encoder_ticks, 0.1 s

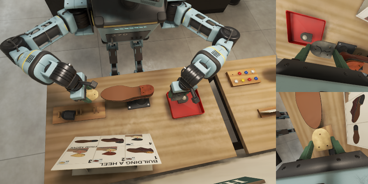R joints 125 55 -77 108 -74 95 -30, 479 -244 1025, 1 22 -97, 100 -8 -1, 56. L joints 128 40 -88 97 -82 97 -121, 527 197 987, 0 0 -100, 1 -100 0, 72. Torso joints 381. Base. Camera 787 -106 1751, -37 12 -92, 17 98 6
3466,2679,1174,3273,1205,3131,1702,56,3499,2498,1050,3152,1112,3149,667,72,381,0,0,2048

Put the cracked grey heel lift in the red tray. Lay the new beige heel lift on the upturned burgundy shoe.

3484,2583,1166,3270,1194,3134,1781,46,3463,2541,1037,3123,1073,3123,590,62,380,0,0,2048
